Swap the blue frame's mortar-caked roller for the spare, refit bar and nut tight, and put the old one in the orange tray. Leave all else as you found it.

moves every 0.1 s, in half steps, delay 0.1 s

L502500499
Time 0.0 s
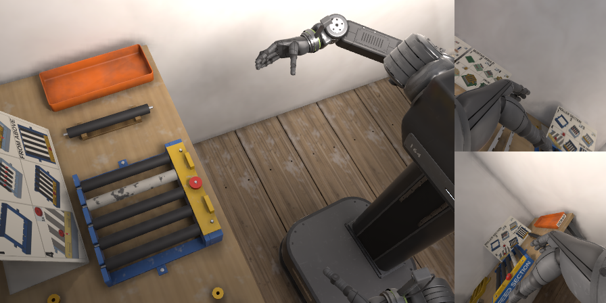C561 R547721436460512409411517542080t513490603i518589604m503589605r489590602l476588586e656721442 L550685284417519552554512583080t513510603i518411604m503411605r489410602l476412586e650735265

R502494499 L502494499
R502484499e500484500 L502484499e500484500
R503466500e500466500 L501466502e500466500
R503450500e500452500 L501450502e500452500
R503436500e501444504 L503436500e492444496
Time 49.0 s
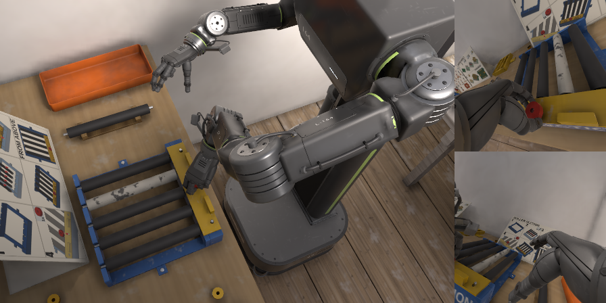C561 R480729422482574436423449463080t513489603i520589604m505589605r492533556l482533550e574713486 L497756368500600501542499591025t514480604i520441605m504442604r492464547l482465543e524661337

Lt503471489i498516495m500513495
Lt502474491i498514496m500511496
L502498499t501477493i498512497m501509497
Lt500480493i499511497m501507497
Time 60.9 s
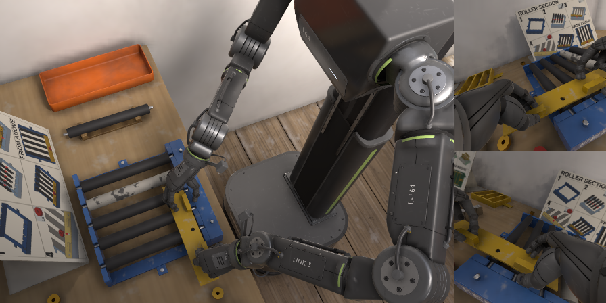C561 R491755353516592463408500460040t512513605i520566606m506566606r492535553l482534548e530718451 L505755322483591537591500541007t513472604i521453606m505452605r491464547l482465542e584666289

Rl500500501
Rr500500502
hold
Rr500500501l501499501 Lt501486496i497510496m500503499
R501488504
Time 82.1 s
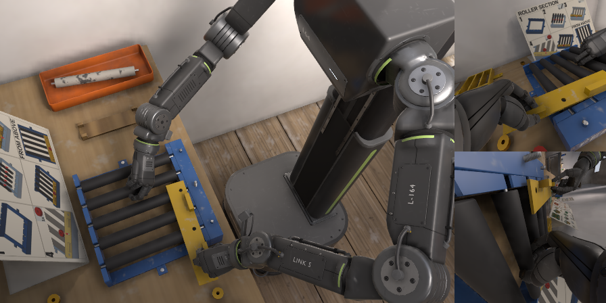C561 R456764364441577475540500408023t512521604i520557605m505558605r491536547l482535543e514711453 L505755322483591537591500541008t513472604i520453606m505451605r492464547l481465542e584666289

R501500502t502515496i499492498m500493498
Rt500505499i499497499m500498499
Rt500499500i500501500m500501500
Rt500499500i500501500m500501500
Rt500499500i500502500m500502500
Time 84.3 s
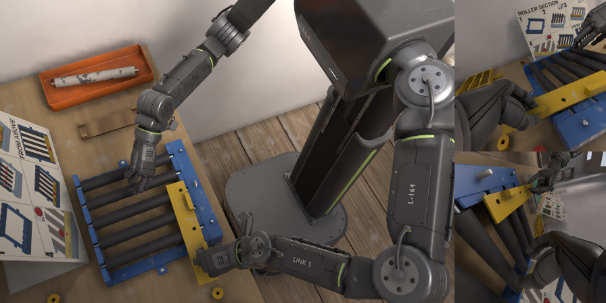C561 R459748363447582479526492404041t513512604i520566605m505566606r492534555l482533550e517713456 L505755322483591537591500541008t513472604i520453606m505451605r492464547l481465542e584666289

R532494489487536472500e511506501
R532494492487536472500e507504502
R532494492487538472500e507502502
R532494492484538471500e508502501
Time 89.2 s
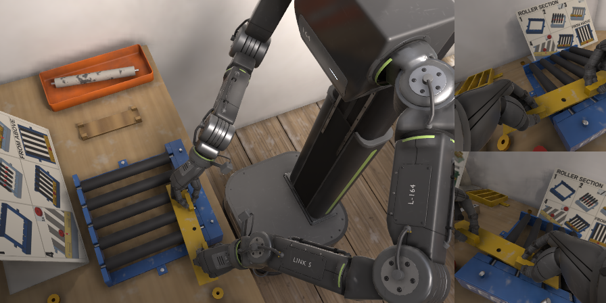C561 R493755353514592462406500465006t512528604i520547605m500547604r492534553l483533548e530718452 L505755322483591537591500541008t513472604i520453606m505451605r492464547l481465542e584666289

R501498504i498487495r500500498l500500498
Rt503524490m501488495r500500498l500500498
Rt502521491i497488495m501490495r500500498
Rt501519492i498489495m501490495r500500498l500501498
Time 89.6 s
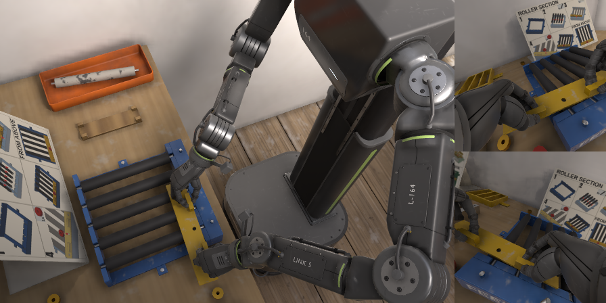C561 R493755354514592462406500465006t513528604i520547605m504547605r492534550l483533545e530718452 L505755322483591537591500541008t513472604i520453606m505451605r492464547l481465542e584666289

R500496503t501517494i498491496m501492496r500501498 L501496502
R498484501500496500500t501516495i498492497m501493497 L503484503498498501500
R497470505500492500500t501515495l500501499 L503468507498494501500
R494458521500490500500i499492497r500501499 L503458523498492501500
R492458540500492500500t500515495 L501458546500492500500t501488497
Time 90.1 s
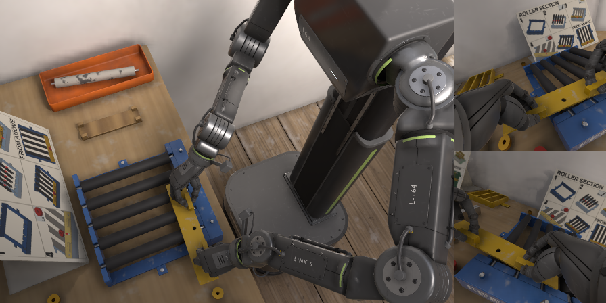C561 R493752354515592463407500463007t513528604i519548605m505547605r492535548l482534543e528718453 L505752322482591537590500543008t513472604i520453606m505451606r492464547l481465542e585665288

R489470568500494500500t500514495l500501500 L496470571500494500500e471500506
R488484590t500515495r499501499 L491484590
R485494602 L488494603
R486500604 L488498605t501490497i498508497
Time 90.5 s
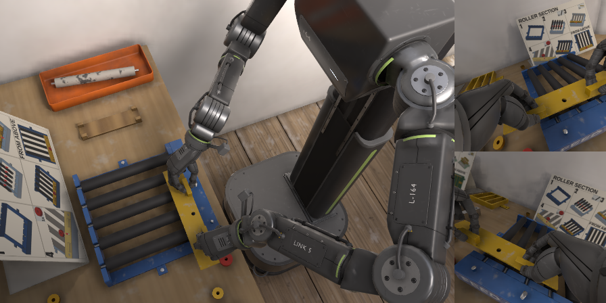C561 R490748365516592463408500460007t513528604i520548605m506547605r491536547l482535543e527717465 L504748333481591536589500546008t512472605i520453606m505451606r492464547l481465542e580666290

R489500594 L489500594t501492498i499507497m500502499
R493500578 L492500579t500493498i499506498l501500501e452526523
R496500552 L496500552t500494498r500500501
R497500528 L498498530l501501501
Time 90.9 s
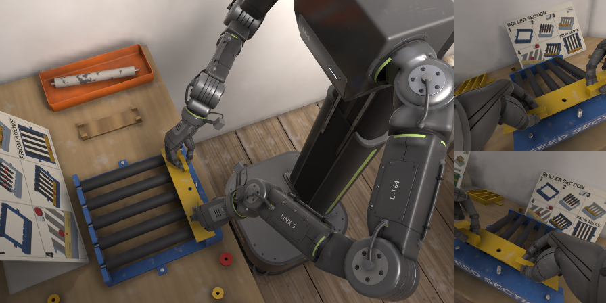C561 R488748380516592463408500460007t513528604i520548605m506547605r491536547l482535543e527715478 L501748349481591536589500546008t512473605i520453606m505451606r492464547l482465543e572671294

L500498513m500501499r500500501l500501501
R501498504 Lt501491498m500502499
Lt501489497i498508497m500503499
Lt502487496m500504498r500500499l500499499
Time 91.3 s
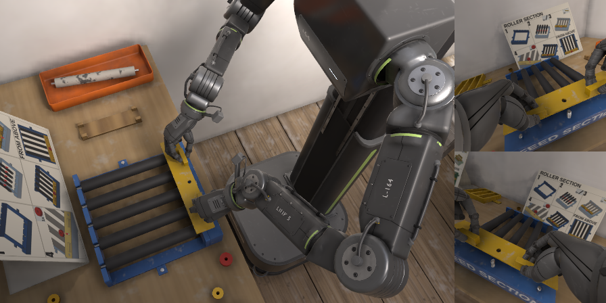C561 R488748382516592464409500460007t513528604i520548605m506547605r491536547l482535543e527714479 L501748351481591536589500546008t512473605i520453606m505451605r492464548l482466544e571672294

Lt502488496
Lt501489497m500503499
R505498503498500501500e497496505 L505498503t501490497r500499499
R513498507497498503500 L516498507498500504500
R522498511495498504500 L523498510
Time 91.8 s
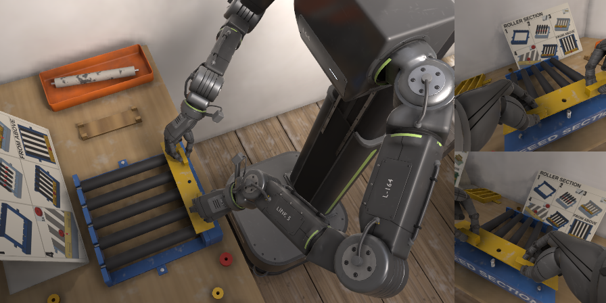C561 R488748382516592463409500460007t513528604i520548605m506547605r491536547l482535543e527714480 L501748351481591536589500546008t512472605i520453606m506451605r492464547l481465543e571672294

R524500511 L526498513497498505500
R520502509498500504500 L522500511t502491497m500502499
R513504507 L515502506i499507497
R508506504 L508506504
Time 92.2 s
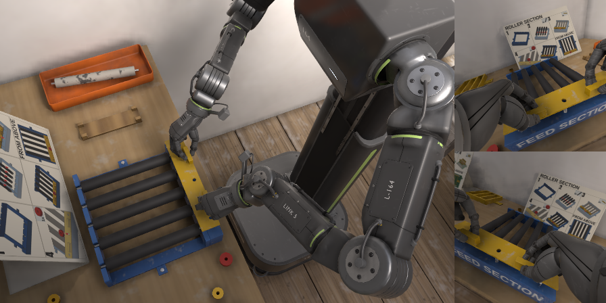C561 R491748384514591462409497459007t513528604i520548605m506547605r491536547l482535543e530714483 L505748353478591534588503547008t512473605i520453606m506451605r492464547l481465543e573674294

R504510502 L504510502t501489497i499508497m499503499
R501514502 L501512502t502486496i498510496m499504498
R501516502 L501516502t502484495i497511496m499505498
R501514502 L501514502m500506498
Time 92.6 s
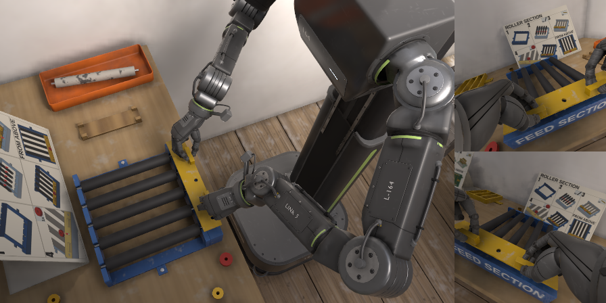C561 R492750384514591462409497459007t513528604i520548605m506547605r491536547l482535543e531714483 L505750353478591534588503547007t513472604i520453606m505451605r492464547l481465543e574675295

hold
Lt502486496m500505498
Lt502488496i499510496m500504498
Lt502489497i499509497m500503499
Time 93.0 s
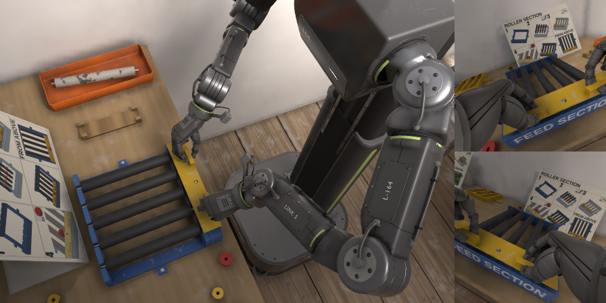C561 R492752384514591462409497459007t513528604i520548605m506547605r491536547l482535543e531715483 L505752353478591534588503547007t512472605i519453606m505452606r492464547l481465543e573676295

Lt502491497i499508497m500502499
R503500500 L501500502t501492498i499507497m500501499
R503506500 L501506502t501493498i499506497r500501501l501500501
R501512502 L501512502i499506498l501501501
R501516502t501515495i499493498 L501518502t502489497i498507497m499502499
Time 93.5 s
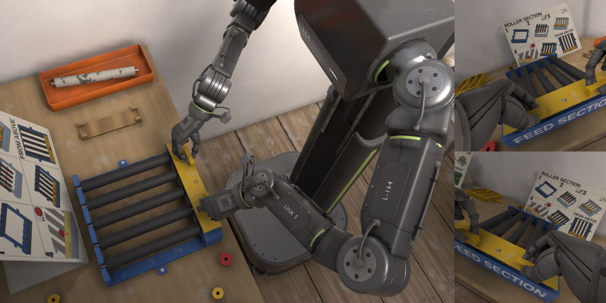C561 R492753384514591462409497459007t513528604i520547605m506547605r491536547l482535543e531715482 L505753353479591534588503547008t512473605i520453606m506451605r492464547l482465543e573677295

R501518502 L501518502t502486496i498509497m499504499
R501516502 L503516503m499504498l500499499e494506505
R501512502 L501512502t502486495i498510496m500505498r500499499
R501508502 L501506502t502487496i498510496
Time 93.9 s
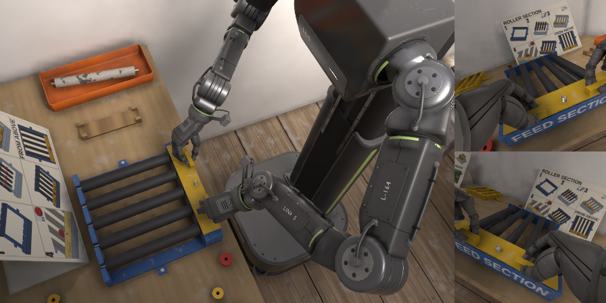C561 R492756384514591462409497459007t513528604i520548606m506547605r491536547l482535543e532715482 L505756353478591534588503547007t512472605i520453606m505451605r492465548l482465543e573678296

Rt501513495i499494497m499494497 Lt502488497m500504499
Rt501513496 Lt502489497i498509497m500503499
Ri499494498 Li498508497
Rt501517494i498492497m500492496 Lt502491497m500502499
Rt501520493i498491497m500491496 Lt502492498i499507497
Rt501510497i499495498m500495498 Lt501496499i499504499m500501500
Rt500499500i500501500m499500500 Lt500499500i500500501m500501500
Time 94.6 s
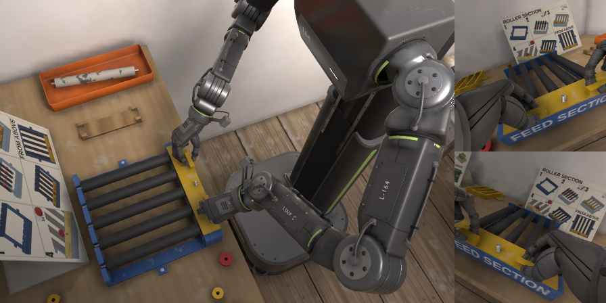C561 R492757384514591462409497459007t513528604i521548605m506547605r491536547l482535543e532715482 L505756353478591534588503547008t513473605i520453606m506451606r492464547l482465543e573678296

Rm499501500 Lt500501500i500499500m500499500
R503500500t500498500i500502500m499502500 Lt500502500i500499500m500498500
Rt500498500i500502500m500502500 Lt500502500i500498499m500498500
Rt500497500i500503500m500503500 Lt500503500i499497500m500497500
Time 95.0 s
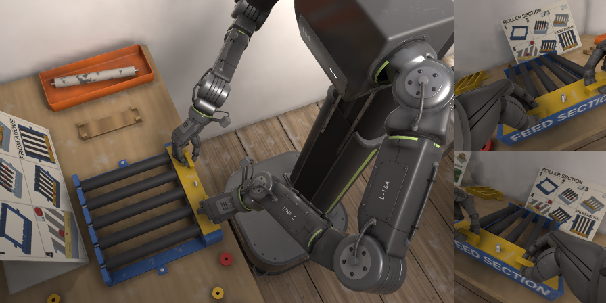C561 R492757384514591462409497459012t513525604i521550605m505550605r491536547l482535543e532715482 L505756353478591534588503547012t512475605i520451606m506449606r492464547l482465543e573678296

Rt500492500i500509500m500509500r500499503l500499502 Lt500507499i499490499m500492499r500502502l500501503
Rt500488500i500514500m500514500 Lt500511499i500486499m500488499r500501503l500501502
Rt499484500i500517500m500518500r500499506l501498505 Lt500515500i500483500m500484500r500502505l500502505
Rt499490500i499512500r500499504l500500503 Li500487500m500487500r500500504l500501503
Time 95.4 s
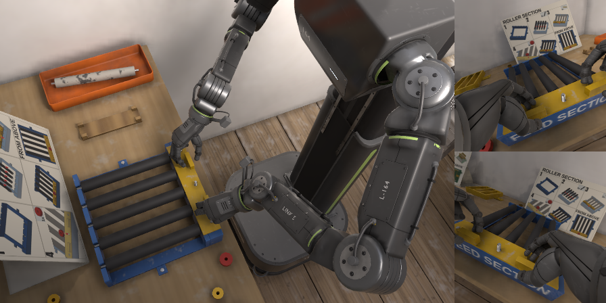C561 R492757384514591462409497459037t513513605i521564606m505564606r491535550l482534546e532715482 L505756353478591534588503547036t512485604i520437606m506437605r492465550l482466546e573678296

Rr500500503l500500503 Lr500500502l500500503
Rr500500502 Lr500500502l500500501
Ll500500501
Rl501500501
Rr500500501 Lr500501502l501501502
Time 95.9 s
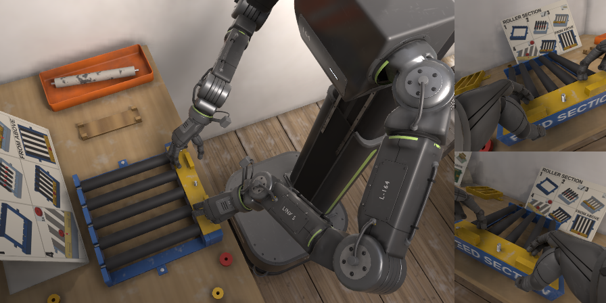C561 R492757384514591462409497459049t512508605i520570606m505571605r491534555l482534549e532715482 L505756353478591534588503547051t512492605i520429606m506429605r492466555l482467550e573678296

hold
R501490502l500499501 L501490502
R501472502r500499501 L503470500
R497452513497498503500 L507456487495498497500
R492436532492498509500 L518454462485496491500
R484434559487498519500 L528464433477492485500e515448475
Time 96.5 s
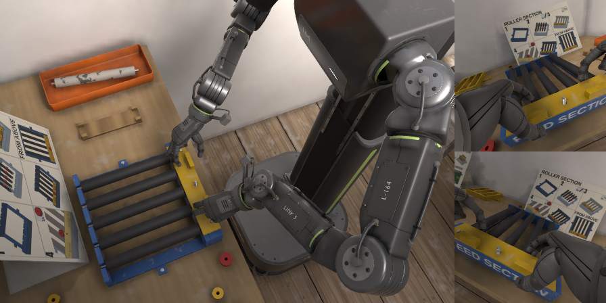C561 R491752385513591461409496459049t512508605i520570606m505571605r491534556l482533550e531714485 L506752351479592533588503547051t512492605i520429606m506429605r492467555l482468550e574674294

R478440584482498525500 L536482411471490480500e518448475
R471446601478496530500 L539496399467488475500
R469450610477496532500 L542506393464488475500
R469452610475496533500 L539520402467490475500
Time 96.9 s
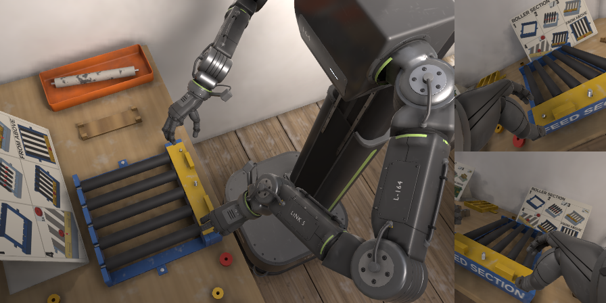C561 R487741398501588452411478459049t512508605i520570606m505571605r491533556l482533550e534705502 L512749336489598516585501552051t512492605i520429606m506429605r492467555l482468550e578667290

R469452610477496535500 L531544418471492480500e502498499
R471456604478496533500 L523562443480494485500e488514507
R475462593480496529500 L513566469e482524512
R481474569485496523500 L507552489
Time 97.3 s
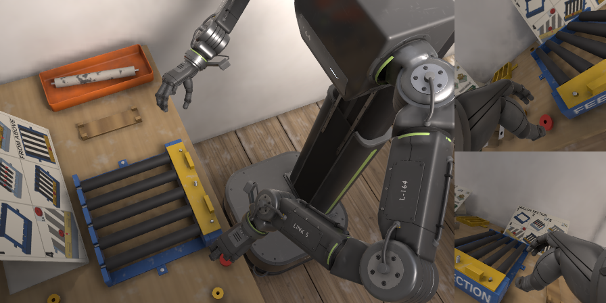C561 R480733416487579440418457461049t512508605i520570606m505571605r491533556l482533550e543694516 L518757323500600501583500556051t512492605i520429606m506429605r492467555l482468550e578668291

R490486542 L503530497
R497494518
hold
hold
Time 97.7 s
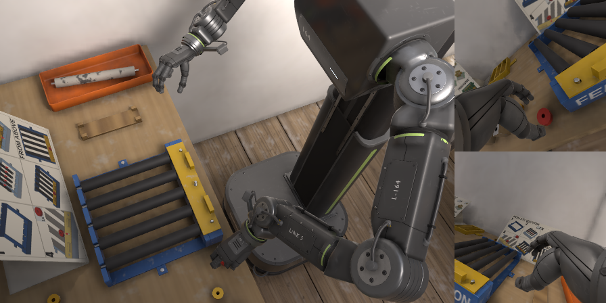C561 R478731423482575436423449462049t512508605i520570606m505571605r491533556l482533550e546692518 L518762322500600500583500556051t512492605i520429606m506429605r492467555l482468550e577670292

hold
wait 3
R503500497
hold
hold
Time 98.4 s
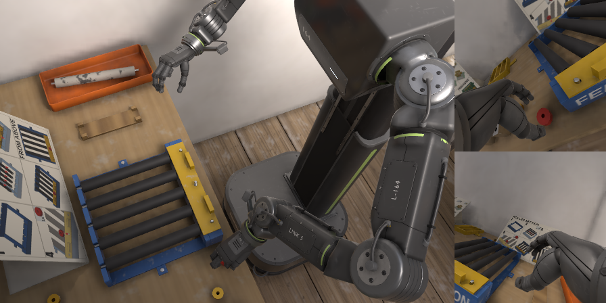C561 R478731422482575436422449463049t512508605i520570606m505571605r491533556l482533550e546693518 L518762322500600500583500556051t512492605i520429606m506429605r492467555l482468550e577670292

hold
R501498502
hold
L503506500
L502520499498500501500t501489499i500505499m499506499r500499499l500500499
L502532499t500499500i500502500m500502500r500499500l500499500
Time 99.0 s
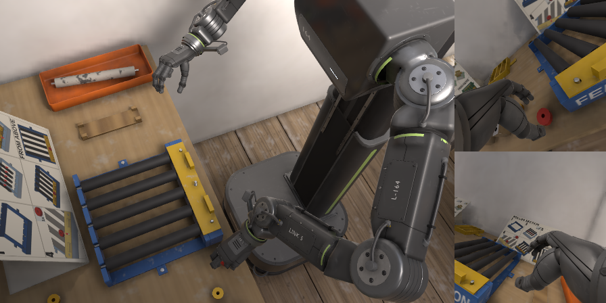C561 R478731422482575436423449463049t512508605i520570606m505571605r491533556l482533550e546692518 L518762322500600500583500556050t512492605i520429606m506429605r492467555l482468550e577670292

L500538500t501493500i500505500m500505500
L500540500t500502500i501500500m500500501
L501538502
L503528500i500499500
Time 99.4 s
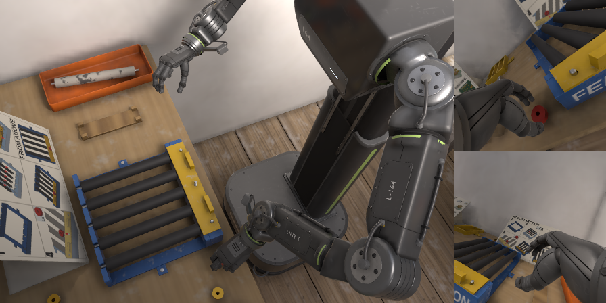C561 R478731422482575436422449463049t512508605i520570606m505571605r491533556l482533550e546692518 L518769322500600500583500556041t513487605i520433605m505433605r492466555l482467550e575675294

L503516500l500501500
hold
hold
hold
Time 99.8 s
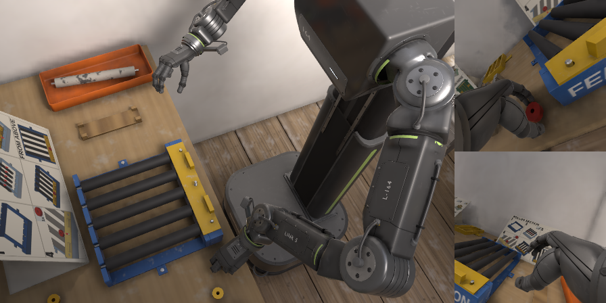C561 R478731422482575436423449463049t512508605i520570606m505571605r491533556l482533550e546692518 L518772322500600500583500556043t513489604i520433605m505433606r492466555l482468550e575676295

Lt500497500i500503500m500503500
Lt500491500i500508500m500509500
Lt500496500i500502500m500502499
Lt501482496i499509498m500509497r500500499l500499498
Lt500498500i500504500m500505500r500501500l500499500
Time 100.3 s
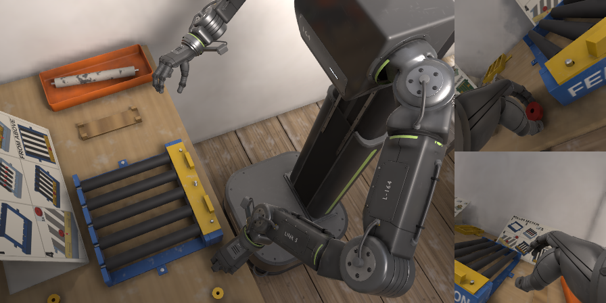C561 R478731422482575436422449463049t512508605i520570606m505571605r491533556l482533550e546692518 L518772322500600500583500556032t513483604i520438605m505438605r492466555l482468550e575676295

Lt500503501i500499501m500501501
Lt501485496i499507499m500506498r500500499l501500500
Lt503467487i499515496m500512495r500500498l500500498
Lt505458478i498521492m499518491r500500497
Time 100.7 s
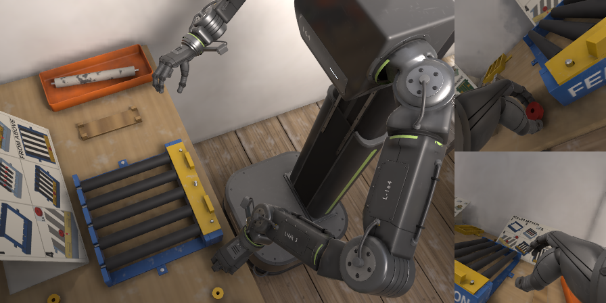C561 R478731422482575436423449463049t512508605i520570606m505571605r491533556l482533550e546692518 L518772322500600500583500556027t513480604i519439605m505441605r492466555l482467550e575676295

Lt505462480i498521493m499518492l500500498
Lt505462480i497523492m499520491r500500498l501500498
Lt505464483i497522493m500519493r500500498
Lt504468485i498519494m500517493r500500498l500500498
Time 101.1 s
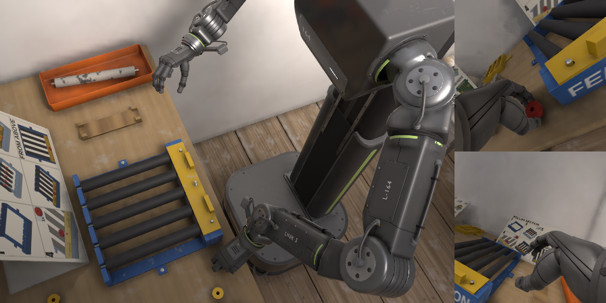C561 R478731422482575436423449463049t512508605i520570606m505571605r491533556l482533550e546692518 L518772322500600500583500556025t512478604i520439605m504441604r492466552l482467547e575676295

Lt504471488i499517496m500514495r500500498l500500498
L501496502t503475491i499514497m500512496r499500498
L501484502t503478492i498513497m500511496r499499498l500499498
L502466499t502481494i498511497m500510497e501476489
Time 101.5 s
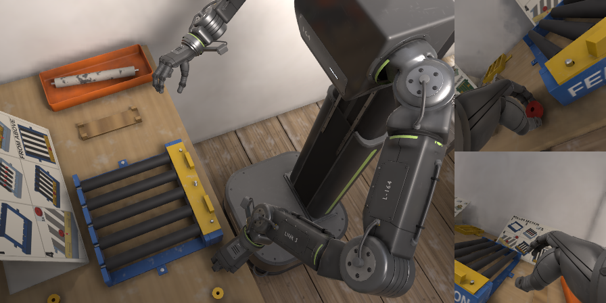C561 R478731422482575436422449463049t512508605i520570606m505571605r491533556l482533550e546692518 L518772322500600500583500556025t513478604i521439606m505441605r492467549l482467545e575676295

L502440499t501483495m500509497r500499499
L501418502m500508497r500499499l500499499
L499400508500498500500i499510498
L495396519500492500500t502478493i499511497m499509496r500499499e506452482
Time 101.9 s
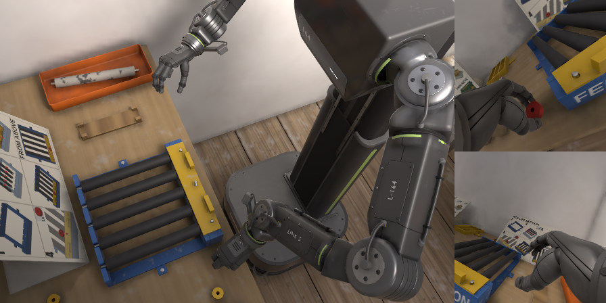C561 R478731422482575436423449463049t512508605i520570606m505571605r491533556l482533550e546693518 L518762322500600500583501556026t513479604i520440605m506441605r492465548l482465543e578669291

L483414545500480500500t503474491i498513497m499511496r500499499e470476501
L470440571500470500500t503472489i498515496m499512495e434506523
L461470591502466499500t504471488m500513495e389508544
L462488593502464499500i498516495e332460572
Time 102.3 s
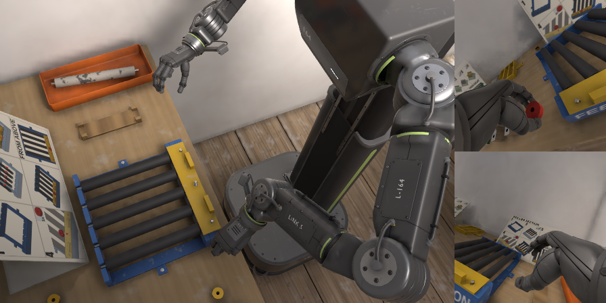C561 R478731422481575436423449463049t512508605i520570606m505571605r491533556l482533550e546693518 L514748329499600500576501566025t513479604i520440605m505441604r492464547l482465543e569667293

L462496590500462500500t503472489e301424605
L461496586497460500500e307412631
L458496588497456500500t502474490i499515496m500512496e340432645
L458496594497456500500t502475491i499514496m500511496e375456648
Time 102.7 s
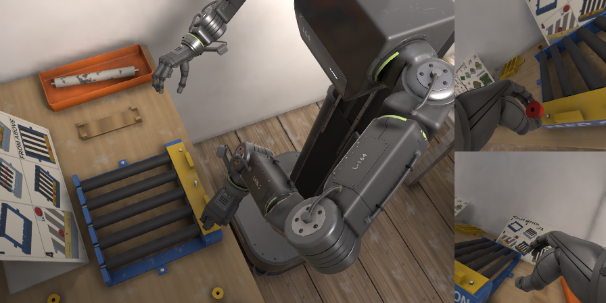C561 R478731422481575436422449463049t512508605i520570606m505571605r491533556l482533550e546693518 L507748345499600501559500580025t513479604i520440605m505442604r492464547l482465543e538656312

L459498595499458498500t502476492i498514497e406474641
L462504593500464500500t502477493i498513497m499510497e431490628
L467508581500472500500t502478493i498512497e455504601
L477512560t502479493m500509497e474514570
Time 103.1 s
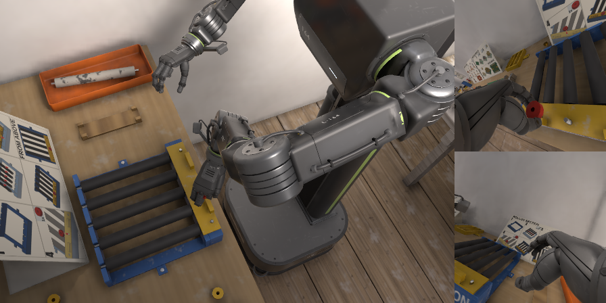C561 R478731423482575436422449463049t512508605i520570606m505571605r491533556l482533550e546692518 L500748361500600500539501592026t513479604i520440605m505441605r492464547l482465543e524653333

L486510540e487514541
L494508521e493510523
Lt502478493m500510497
Lt502477492i499513497m499510496
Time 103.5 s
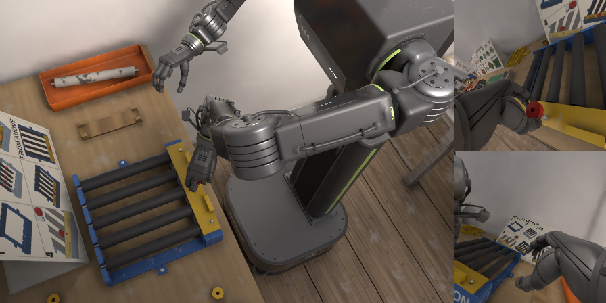C561 R478731422482575436422449463049t512508605i520570606m505571605r491533556l482533550e546693518 L497750367500600499534501594026t513479604i520440605m506441605r492464547l482465543e522655339

hold
hold
hold
hold
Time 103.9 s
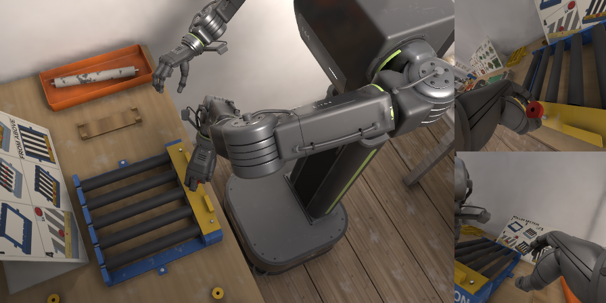C561 R478731423482575436422449463049t512508605i520570606m505571605r491533556l482533550e546693518 L497750368500600499534501594025t513479604i520440605m505442605r492464547l482465543e522655339

L503498497
L505498496
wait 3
L504502502
L505504503
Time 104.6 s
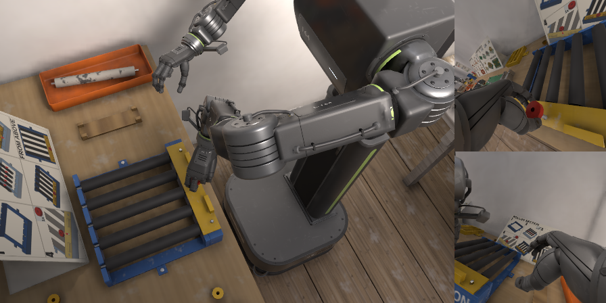C561 R478731423482575436422449463049t512508605i520570606m505571605r491533556l482533550e546693518 L497750367500600499534501594025t513479604i520440605m505442605r492464547l482465543e522655339

L505508503
L503510500
L502510499
L502510499
